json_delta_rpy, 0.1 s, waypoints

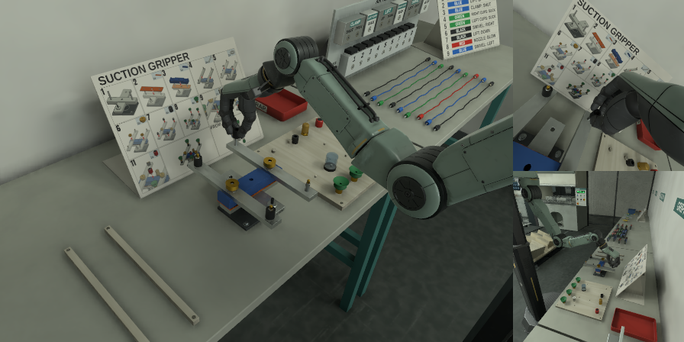R 324 -640 131, 4 -2 -100, 41 -91 4, 9, tips 19 41 148, 31 68 150, 8 69 149, -14 51 68. Base. Camera 611 143 669, -32 -71 -62, -93 36 6

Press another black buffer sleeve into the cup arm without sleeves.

{"arm": {"position": {"x": 0.7, "y": 0.4, "z": -2.3}, "grip": 0.00, "thumb": {"thumb_x": 2.7, "thumb_y": 15.8, "thumb_z": -5.0}, "index": {"index_x": -1.0, "index_y": -7.7, "index_z": -2.9}, "middle": {"middle_x": -0.4, "middle_y": -6.0, "middle_z": -2.8}, "ring": {"ring_x": 0.0, "ring_y": 0.0, "ring_z": -0.1}}, "base": {"forward": 0.2, "left": 0.0, "turn_left": 0.1}}
